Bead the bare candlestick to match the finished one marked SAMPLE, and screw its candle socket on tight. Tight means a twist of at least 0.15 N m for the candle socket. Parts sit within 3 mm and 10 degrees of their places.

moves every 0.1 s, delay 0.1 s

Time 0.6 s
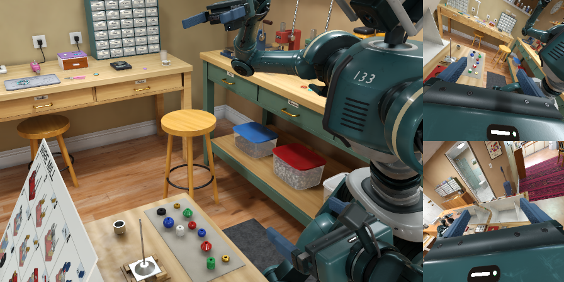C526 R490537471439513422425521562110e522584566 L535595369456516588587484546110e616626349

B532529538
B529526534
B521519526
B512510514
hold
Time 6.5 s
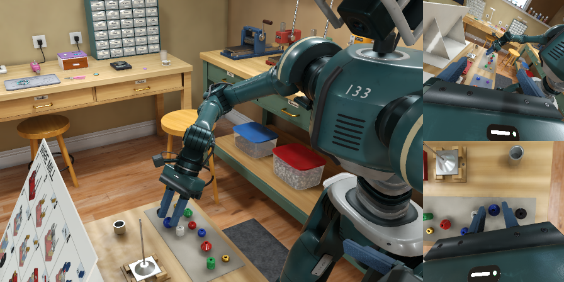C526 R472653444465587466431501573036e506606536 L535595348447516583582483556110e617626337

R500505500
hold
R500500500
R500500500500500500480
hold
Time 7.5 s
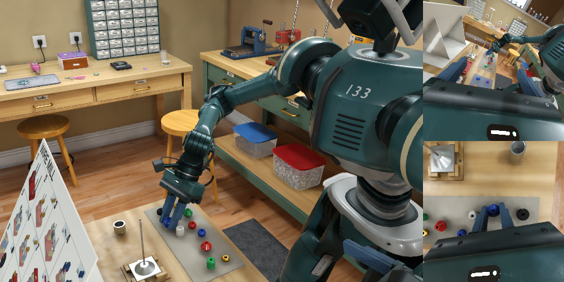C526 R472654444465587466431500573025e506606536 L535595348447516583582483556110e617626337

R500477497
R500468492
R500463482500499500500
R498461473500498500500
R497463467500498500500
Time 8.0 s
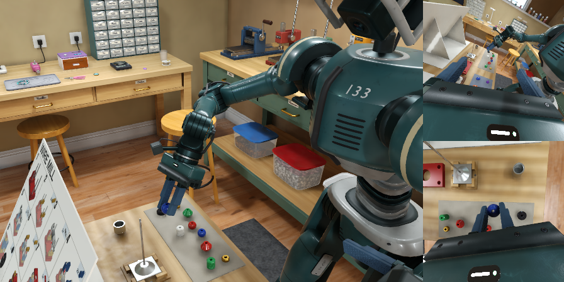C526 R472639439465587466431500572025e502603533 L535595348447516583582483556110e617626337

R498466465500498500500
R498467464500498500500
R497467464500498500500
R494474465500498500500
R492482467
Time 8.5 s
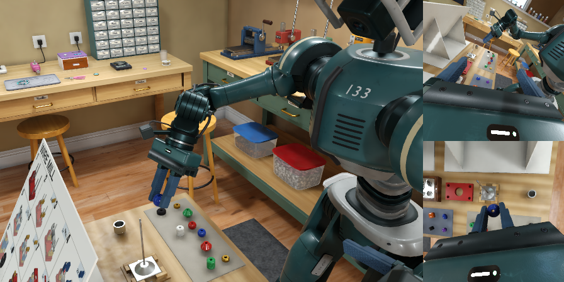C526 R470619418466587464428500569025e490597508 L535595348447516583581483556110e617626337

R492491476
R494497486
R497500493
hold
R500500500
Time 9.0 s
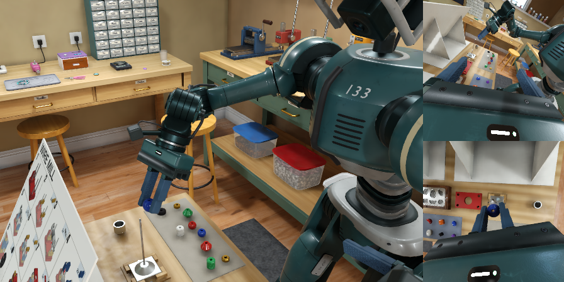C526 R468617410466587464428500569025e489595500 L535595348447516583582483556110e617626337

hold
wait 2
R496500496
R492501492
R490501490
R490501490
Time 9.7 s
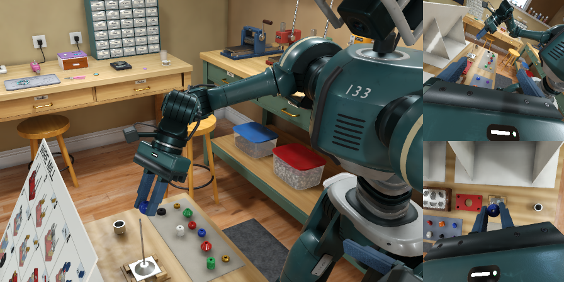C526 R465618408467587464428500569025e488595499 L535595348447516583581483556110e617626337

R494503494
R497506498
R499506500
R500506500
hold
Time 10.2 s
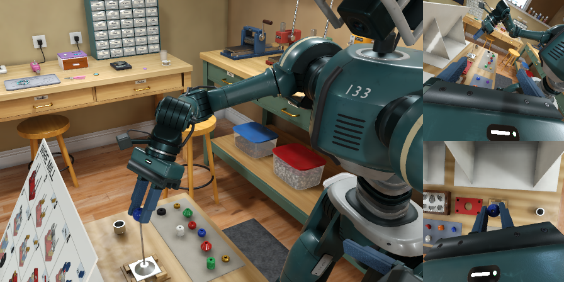C526 R463620406466587464428500569025e489595496 L535595348447516583582483556110e617626337

hold
hold
hold
R500507500
R499515500
R499526500
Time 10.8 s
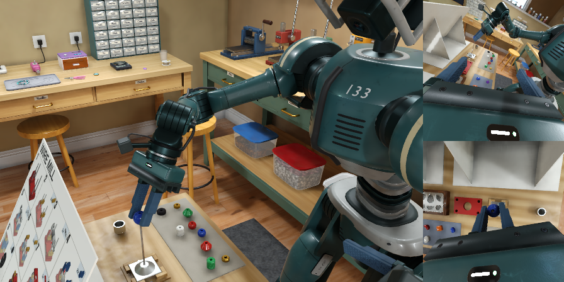C526 R463624406466587464428500569025e489597497 L535595348447516583582483556110e617626337

R500534500
R501538500
R500537500
R499533500
R500529500
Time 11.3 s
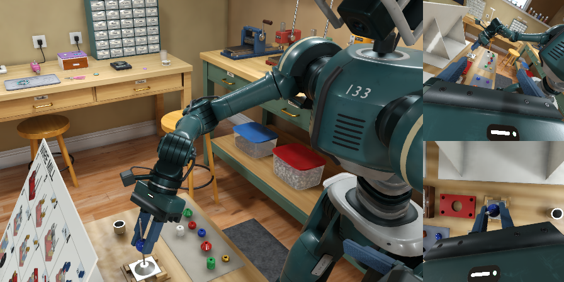C526 R463643405466587464428500569025e493605499 L535595348447516583581483556110e617626337

R501521500
R501513500500500500515
R500505499500500500513
hold
R500500500
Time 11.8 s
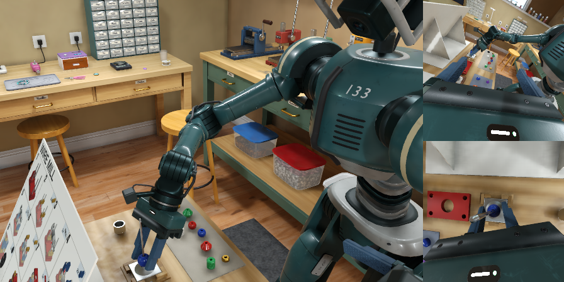C526 R463649405466587464428500569038e494608499 L535595348447516583582483556110e617626337

hold
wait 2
R504497504
R509494509
R519490516
R528487520500499500503
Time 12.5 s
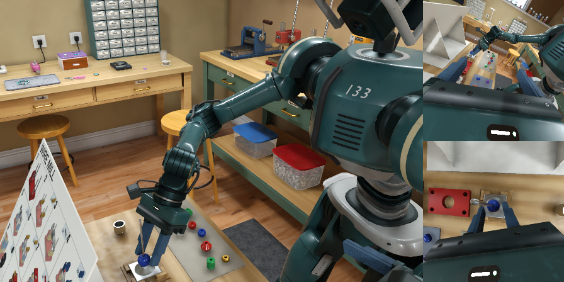C526 R467647409466587464428500569038e494608503 L535595347447516583582483556110e617626337

R539490515500497500500e502499518
R547495507500496500495
R551499503500496499500
R552500501501495499493
R548500500501495500500
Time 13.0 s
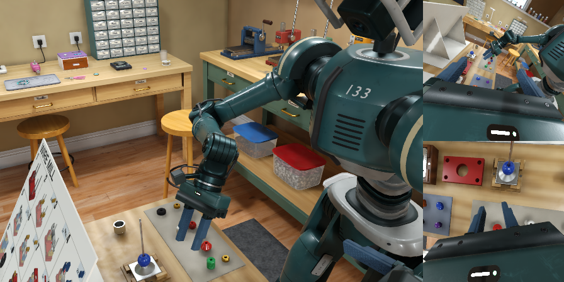C526 R492644414469587462423500564034e496610508 L535595348447516583582483556110e617626337

R543500500500496500500
R531501500500497499500
R519501500
R509500500
R503500500
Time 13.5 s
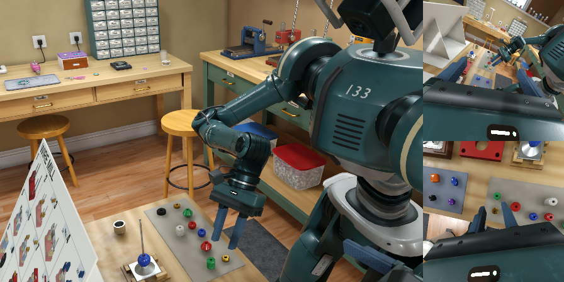C526 R507644414471587461420501560034e498614505 L535595348447516583582483556110e617626337

hold
hold
R500505500
R500510499
R500516499
R500519499
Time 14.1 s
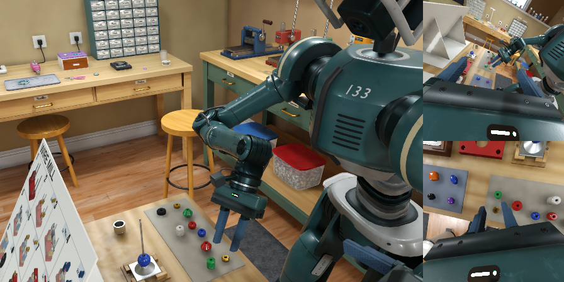C526 R507647414471587461420501560034e499615505 L535595348447516583582483556110e617626337

R500517500
R500513500
R500509500
R500507500
R500505500
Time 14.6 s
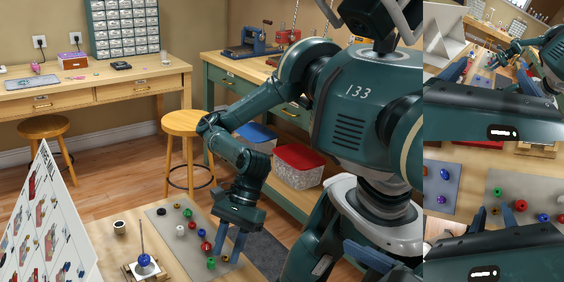C526 R507654414471587461420501560034e501618507 L535595348447516583582483556110e617626337

hold
hold
R500501500500500500474
hold
R501501500
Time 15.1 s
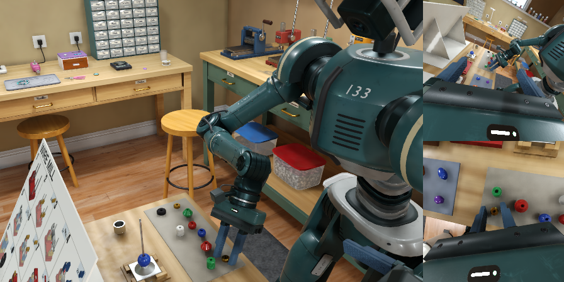C526 R507655414471587461420500560021e502618507 L535595348447516583582483556110e617626337

hold
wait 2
R500500500
R500495500
R499487500
R495474499
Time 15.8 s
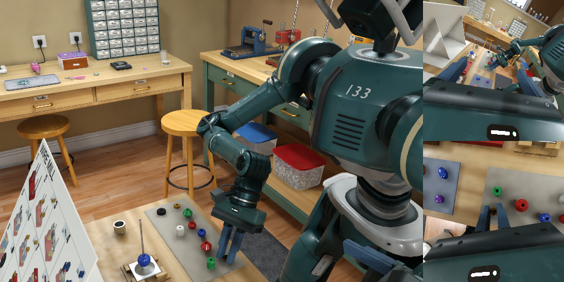C526 R507653414471587461420501560016e501617507 L535595348447516583581483556110e617626337

R490464498
R478462498500502500500e484478494
R466464499500504500500
R460466499501504500500
R458467498500504500500
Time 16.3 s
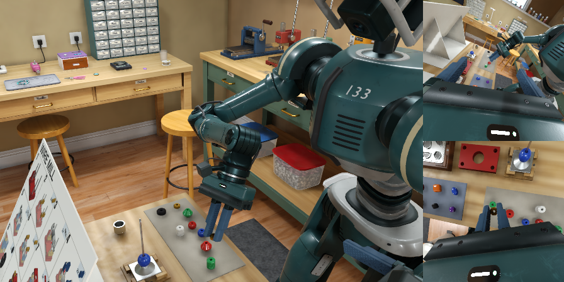C526 R495635413470587462422501563016e493606504 L535595348447516583581483556110e617626336

R458467498500504500500
R459468498500504501500
R460474495500503501500
R463482493500503501500
R472490493
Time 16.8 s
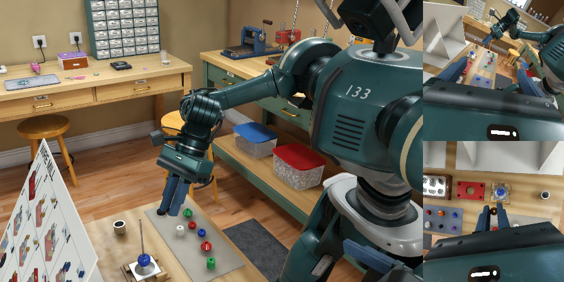C526 R473619411467588464427500568016e489596501 L535595348447516583581484556110e617626336

R482496494
R492499496
hold
hold
R500501501
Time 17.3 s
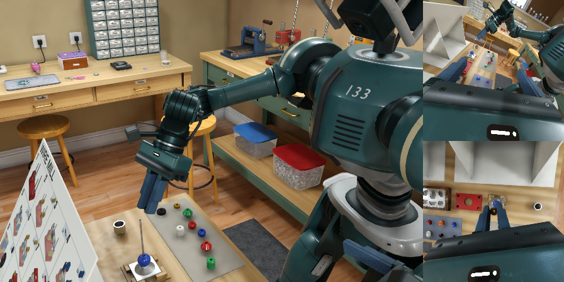C526 R467617409466587465427500569016e488595499 L535595348447516583582483556110e617626336

R499501500
R497501497500500499500
R494501493
R491501491
R492502492
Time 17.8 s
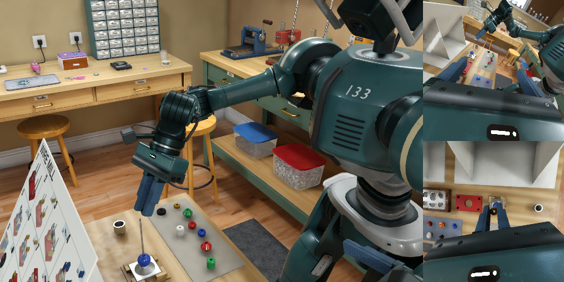C526 R464618407467588465428500569016e488595497 L535595348447516583581483556110e617626336

R495504495
R498506498
R500506500
R500505500
hold
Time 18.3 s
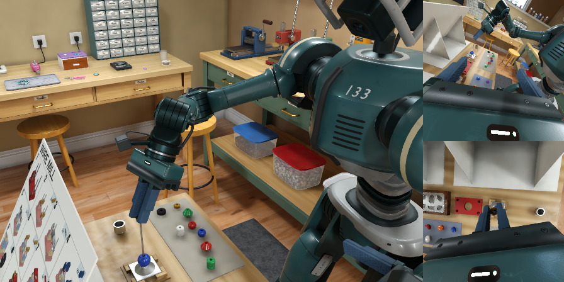C526 R463620405467587465428500569016e488595496 L535595348447516583582483556110e617626336

R500501500
hold
hold
R500505500
R500511500
R499520500
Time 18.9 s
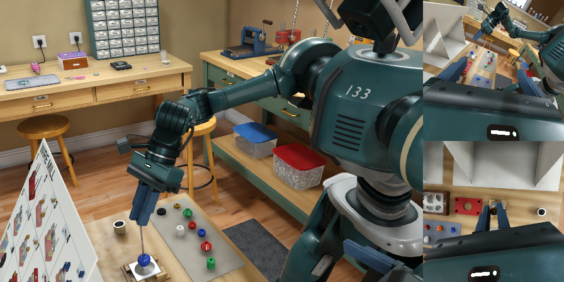C526 R463623405467588465428500569016e489597496 L535595348447516583582483556110e617626336

R499528500
R500532500
R500532500
R500527500
R500521500
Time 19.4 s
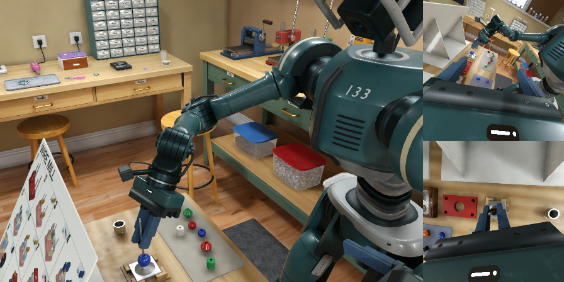C526 R463638405467588465428500569016e491603497 L535595348447516583581483556110e617626336

R500514500
R500509500500500500515
R500505500500500500513
hold
hold
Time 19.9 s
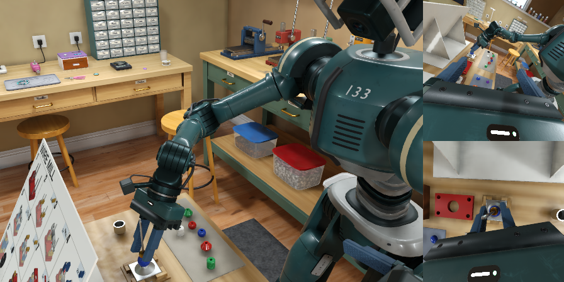C526 R463644405467588465428500569029e493606498 L535595348447516583582483556110e617626336

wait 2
R503497503
R508494508
R515490517
R521488526500500500503
R521493536500503500500
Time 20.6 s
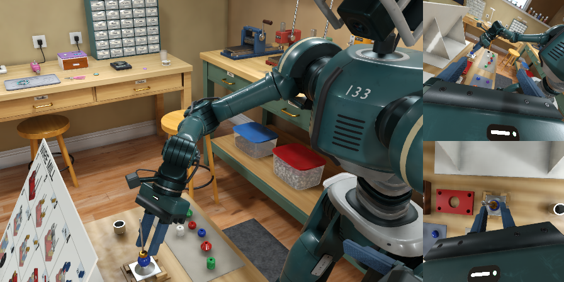C526 R467640410467587464427500569029e493605505 L535595347447516583582483556110e617626336

R520500542500506500506
R518504546500508500500
R516506548500508499503
R515507548501508499500
R516507548501508500503
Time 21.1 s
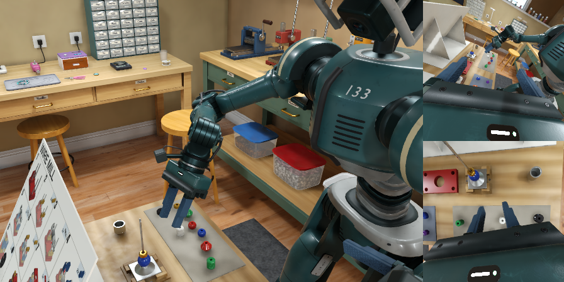C526 R477640434463587468436501577038e500606528 L535595348447516583582483556110e617626336

R515506544500507500500
R512505538500506499500
R508504527501505499500
R505503517501503500500
R502502508
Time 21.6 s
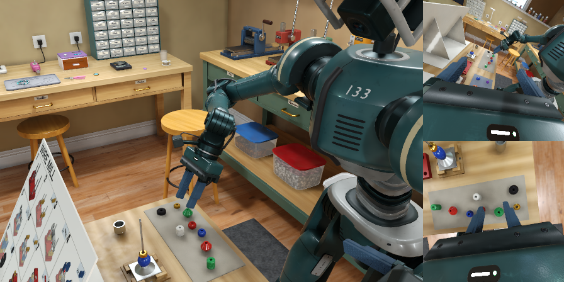C526 R483643453460587473445501583041e508603543 L535595348447516583582484556110e617626336

hold
hold
R500505500
R500510500
R501516499
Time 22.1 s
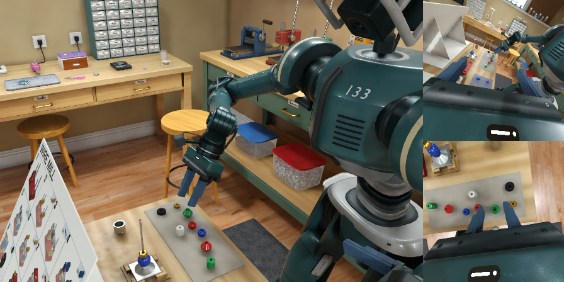C526 R483644455459587474446500584041e510602544 L535595348447516583582483556110e617626336

R501519499
R500517499
R500513500
R500510500
R500508500
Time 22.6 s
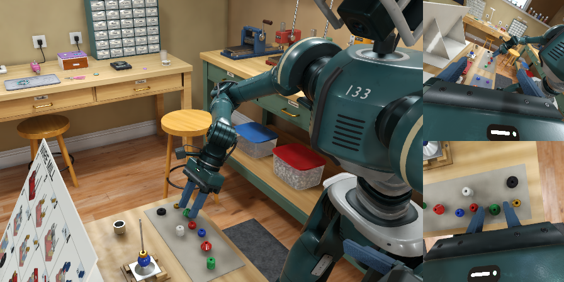C526 R484653455460588474446500584041e512606544 L535595348447516583582483556110e617626336

R500504500
R500502500
hold
R500500500500500500474
hold
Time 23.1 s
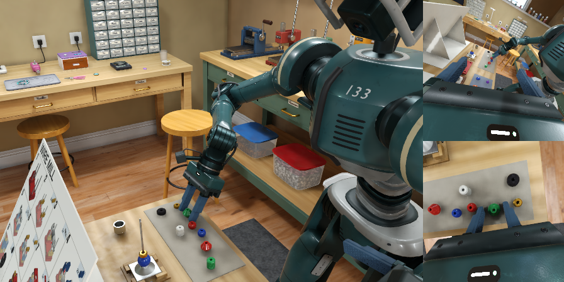C526 R484655455459587473445500584040e512606544 L535595348447516583582483556110e617626336

hold
hold
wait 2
R500499500
R500493500
R499485499
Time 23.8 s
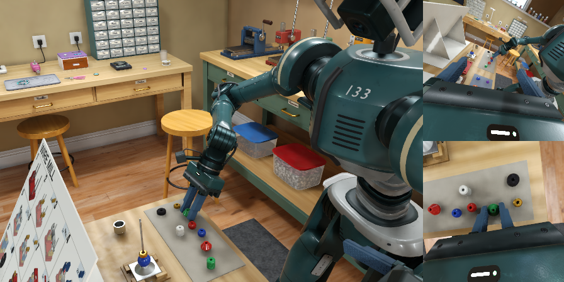C526 R484655455459588474446500584025e512606544 L535595348447516583582483556110e617626336

R497472494500499500500e489490495
R495462486500498500500e482490487
R491461472500495500500e475495473
R488465460500493500500e471498461
R486468455500492500500
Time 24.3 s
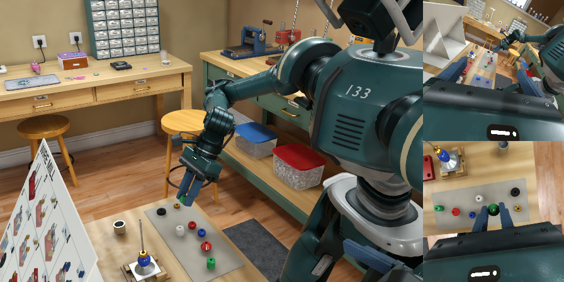C526 R481638446461587471441500581025e502602533 L535595348447516583582483556110e617626336

R485468455500492500500
R485468455499492500500
R485470456499492500500
R483475458500493500500
R483482461500495501500
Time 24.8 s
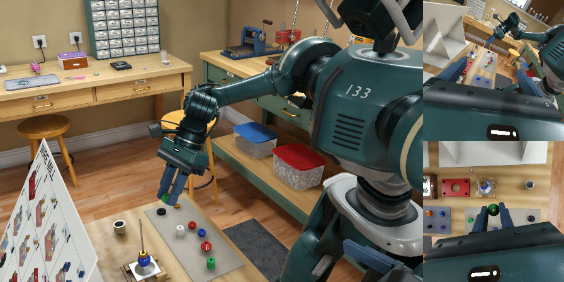C526 R473621421466588466430501571025e490597509 L535595348447516583581483556110e617626337

R486491471
R490497482
R494499492499500500500
hold
hold
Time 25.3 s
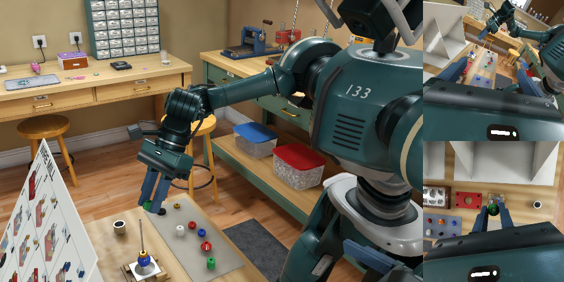C526 R467617410467587464427500569025e488595500 L535595348447516583581483556110e617626337

hold
hold
hold
R497501496
R493501492
R490501490
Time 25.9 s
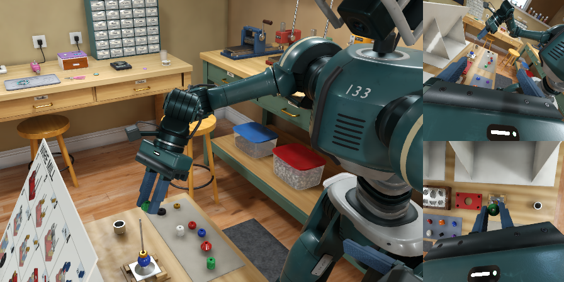C526 R466617409467587465427501569025e488595500 L535595348447516583582483556110e617626337

R490502491
R494504494
R498505498
R500506500
R500505500
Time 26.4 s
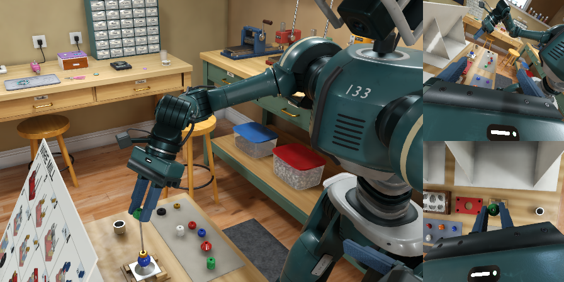C526 R463619406467587465427501569025e488595496 L535595348447516583582483556110e617626337

R500503500
hold
hold
hold
R500507500
R500516500
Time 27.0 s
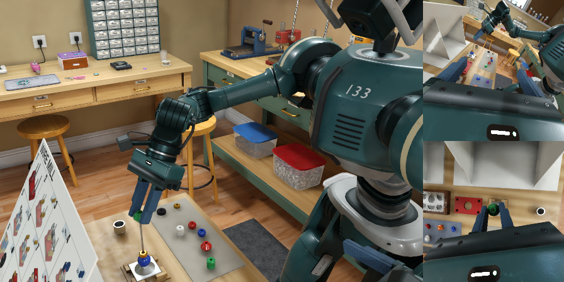C526 R463621406467587464427501569025e489596497 L535595348447516583582483556110e617626337

R500527500
R500533500
R500534500
R500529500
R500520500
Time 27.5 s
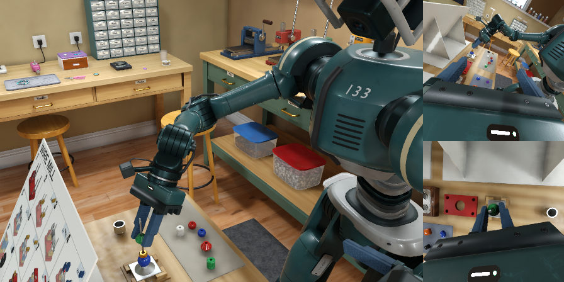C526 R463638406467587465427501569025e492603498 L535595348447516583581483556110e617626337

R500512500500500500514
R500506500500500500512
hold
hold
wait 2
R504497504
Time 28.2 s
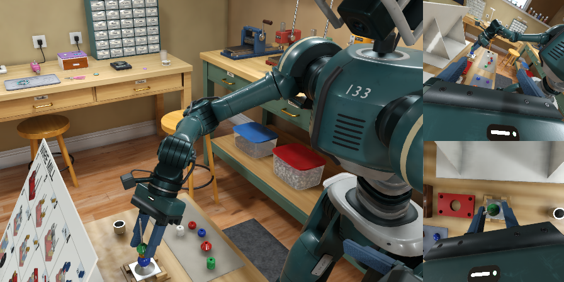C526 R463641406467587465427501569037e492605499 L535595348447516583582483556110e617626337

R509494510
R517490520
R522490529
R523498538500502500500
R522509544500503500503
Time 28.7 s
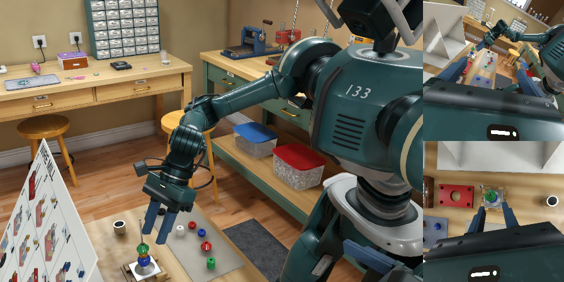C526 R471637416466587464428500569037e494605511 L535595348447516583582483556110e617626337

R520514544500503500500
R517514539500503500495
R512510528
R507507518501501499500
R503504508
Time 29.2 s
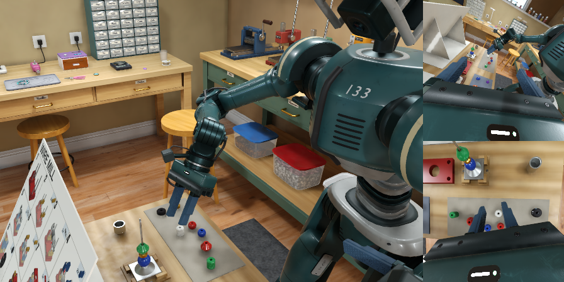C526 R480643436464587466431500572035e501606529 L535595348447516583582483556110e617626337

hold
hold
hold
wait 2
R500504500
R500510500
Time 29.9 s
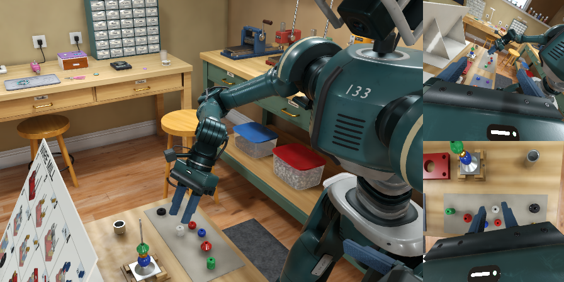C526 R480644437465587466431500573035e502606530 L535595348447516583582483556110e617626337

R500516500
R500520500
R500518499
R500513499
R500509500
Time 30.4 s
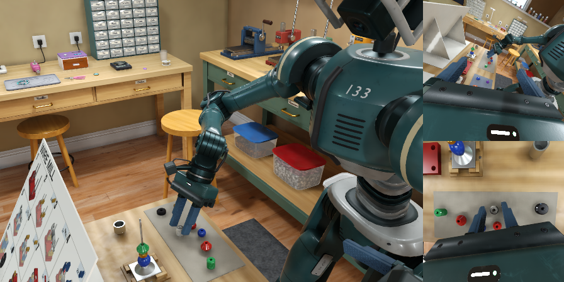C526 R480653436465587466431500573035e504609530 L535595348447516583581483556110e617626337

R500508501
hold
R500501500
R500500500500500500474
hold
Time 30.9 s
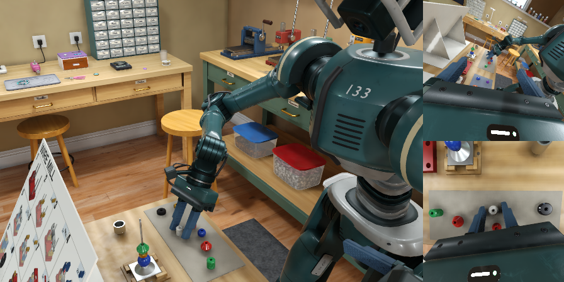C526 R480655437465587467431500573035e505610530 L535595348447516583582483556110e617626337

hold
hold
hold
hold
R500499499
R500493500
